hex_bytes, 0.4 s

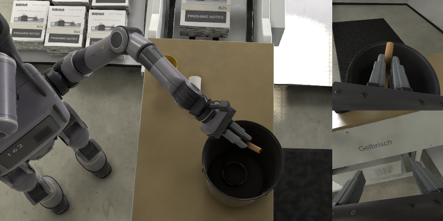R -673 1666 133, 87 47 -11, -13 0 -99, 94. L 157 1422 395, 76 43 -50, -55 1 -83, 15. Camera 2827, -4 94 32, 100 4 0

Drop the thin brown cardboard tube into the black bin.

80080080080080080000082592A88283E8367E9E5F
